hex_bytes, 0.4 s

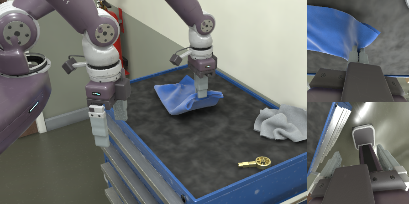R -119 483 753, 0 100 0, -30 0 -95, 94. L 108 614 1126, -1 100 -1, 32 0 -95, 7. Camera 708, -3 49 87, 100 6 0

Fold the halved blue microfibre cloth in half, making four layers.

8008008008008008000008274DE64C7C4809802F47
